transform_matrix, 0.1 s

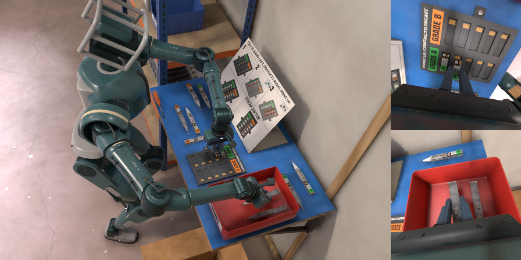R 652 -281 53, 59 34 -74, 50 -87 0, 20. L 448 -88 51, -1 -1 -100, -91 -42 1, 15. Base. Camera 364 -1040 1378, -1 62 -79, 99 8 6
right matrix: 0.638 0.501 0.585 0.652 0.366 -0.865 0.342 -0.281 0.678 -0.004 -0.735 0.053; gripper: 0.020
left matrix: 0.419 -0.908 -0.005 0.448 -0.908 -0.419 -0.006 -0.088 0.003 0.008 -1.000 0.051; gripper: 0.015
base: 0.000 0.000 0.000

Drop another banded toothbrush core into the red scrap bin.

right matrix: 0.669 0.428 0.607 0.660 0.317 -0.904 0.288 -0.281 0.672 0.000 -0.741 0.035; gripper: 0.000
left matrix: 0.417 -0.909 -0.004 0.447 -0.909 -0.417 -0.007 -0.087 0.004 0.007 -1.000 0.043; gripper: 0.000
